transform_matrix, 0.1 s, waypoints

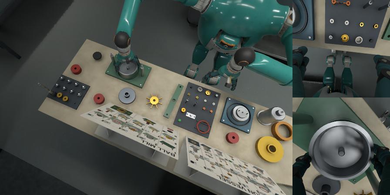R 473 -517 60, 0 0 -100, -65 76 0, 112, tips 0 -65 146, 12 65 148, -12 64 148. L 440 -11 139, 0 0 -100, 0 -100 0, 126, tips 0 75 145, 12 -74 147, -12 -74 147. Base. Camera 910 -245 917, -32 -11 -94, -34 94 0
right matrix: -0.757 -0.654 0.001 0.473 -0.654 0.757 0.002 -0.517 -0.002 0.001 -1.000 0.060; gripper: 0.112; thumb: 0.000 -0.065 0.146; index: 0.012 0.065 0.148; middle: -0.012 0.064 0.148
left matrix: 1.000 0.000 -0.001 0.440 0.000 -1.000 0.001 -0.011 -0.001 -0.001 -1.000 0.139; gripper: 0.126; thumb: 0.000 0.075 0.145; index: 0.012 -0.074 0.147; middle: -0.012 -0.074 0.147
base: 0.000 0.000 0.000

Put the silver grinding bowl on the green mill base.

right matrix: -0.755 -0.655 0.003 0.472 -0.655 0.755 0.003 -0.516 -0.005 0.001 -1.000 0.067; gripper: 0.097; thumb: 0.000 -0.038 0.148; index: 0.012 0.043 0.150; middle: -0.012 0.044 0.150
left matrix: 1.000 0.000 0.000 0.439 0.000 -1.000 0.000 -0.010 0.000 0.000 -1.000 0.140
